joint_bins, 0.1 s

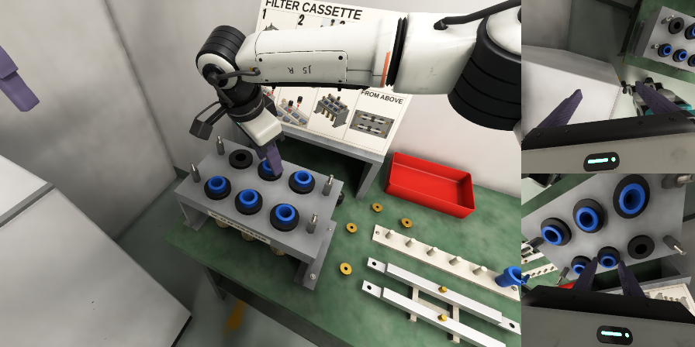R joints 101 -3 -105 70 -90 90 -53, 517 3 208, 19 -26 -95, 81 58 0, 49. L joints -18 125 35 94 125 -99 23, 400 389 427, 0 0 -100, 0 -100 0, 128. Torso joints 407. Base. Head 3 49. Camera 148 4 593, 65 4 -76, 5 -100 0

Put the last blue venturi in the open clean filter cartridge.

133 141 133 142 131 129 125 97 128 128 128 128 128 128 128 255 128 128 128 128 128 128
